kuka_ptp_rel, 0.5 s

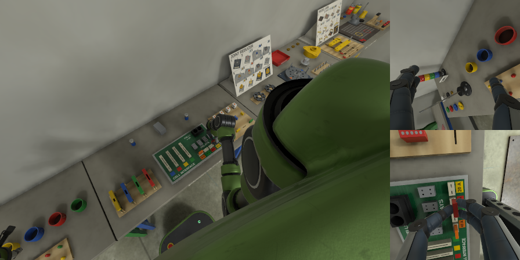R joints 35 -8 106 20 -71 142, 399 -412 83, -11 -1 -99, -99 -1 11, 2, tips 0 -10 144, 12 10 146, -12 10 146. L joints 36 1 120 0 -109 0, 473 511 248, 63 47 -62, -50 -37 -78, 126, tips 0 75 145, 12 -74 147, -12 -74 147. Torso joints 775. Base. Head -37 57. Camera 88 -41 927, 43 -33 -84, -60 -80 0

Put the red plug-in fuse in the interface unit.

R: PTP_REL {A1 -0.52, A2 -0.30, A3 -1.27, A4 -0.05, A5 1.65, A6 -0.03}
R: GRIP(0.0)
